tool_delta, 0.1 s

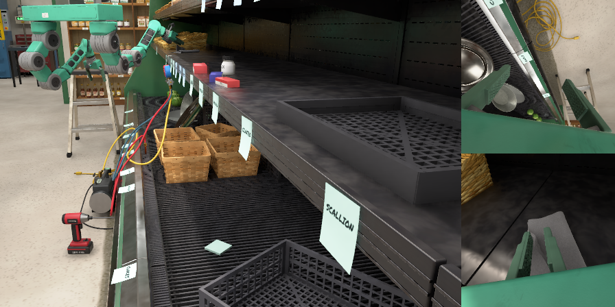R -338 113 2950, 70 46 54, 67 -17 -72, 22. L -920 346 2828, 12 94 32, -93 0 36, 104. Base. Camera 795, 0 30 95, 100 0 0

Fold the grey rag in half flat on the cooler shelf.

R497491463504501506523 L500500500 B500500500
